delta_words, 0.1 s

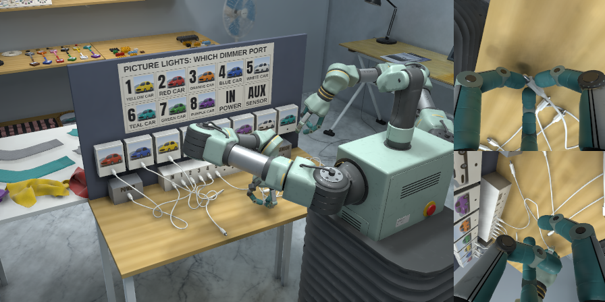R 277 712 1522, -45 88 13, 38 32 -87, 32, tips 0 29 103, 18 10 147, -18 11 147. L 135 896 1294, 0 100 0, -99 0 11, 13, tips 0 16 133, 11 -7 132, -11 -7 132. Base. Camera 924, 0 47 88, 100 0 0

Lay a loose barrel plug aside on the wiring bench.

R right 0 close 1t500499500i500500500m500500500 L left 17 up 31 near 11 cw 2 close 13t500497499i499502499m501502499 B500500500
